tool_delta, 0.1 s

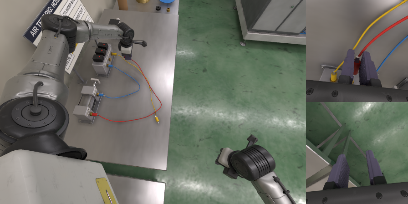R 271 591 33, 3 100 4, 84 0 -54, 34. L -153 683 649, -5 100 0, -7 0 -100, 14. Base. Head 58 64. Camera 769, 0 90 44, 100 0 0

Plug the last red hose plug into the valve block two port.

R500500500 L461499518500500505486 B500500500 E500500
